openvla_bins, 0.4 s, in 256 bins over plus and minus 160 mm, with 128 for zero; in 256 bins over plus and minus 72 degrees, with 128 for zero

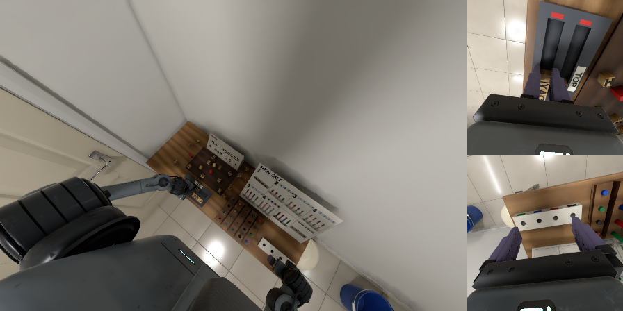R 207 498 699, 0 36 93, -80 -56 22, 94. L -259 218 924, 2 34 94, 61 -75 26, 21. Base. Head 37 69. Camera 970, 0 -36 -93

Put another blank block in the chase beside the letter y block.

128 128 128 128 128 128 255 128 129 129 127 127 128 97 128 128 128 128 128
